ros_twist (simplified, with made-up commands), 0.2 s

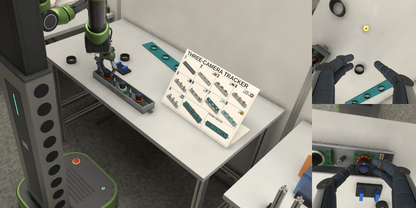R 361 83 61, -1 1 -100, -21 98 2, 38, tips 0 -28 145, 12 27 146, -12 27 146. L 511 309 173, 0 0 -100, 80 60 0, 47, tips 0 32 145, 12 -32 146, -12 -32 147. Base. Camera -598 -1138 1123, 58 51 -63, 71 -70 8

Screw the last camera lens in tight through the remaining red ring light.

right_twist: {linear: {x: 0.006, y: -0.001, z: 0.000}, angular: {x: -0.02, y: 0.01, z: 2.16}}
right_gripper: {position: 0.039}
right_thumb: {thumb_x: 0.000, thumb_y: 0.000, thumb_z: 0.000}
right_index: {index_x: 0.000, index_y: 0.000, index_z: 0.000}
right_middle: {middle_x: 0.000, middle_y: 0.000, middle_z: 0.000}
left_twist: {linear: {x: 0.000, y: 0.000, z: 0.000}, angular: {x: 0.00, y: 0.00, z: 0.00}}
left_gripper: {position: 0.048}
left_thumb: {thumb_x: 0.000, thumb_y: 0.000, thumb_z: 0.000}
left_index: {index_x: 0.000, index_y: 0.000, index_z: 0.000}
left_middle: {middle_x: 0.000, middle_y: 0.000, middle_z: 0.000}
cmd_vel: {linear: {x: 0.000, y: 0.000}, angular: {z: 0.00}}
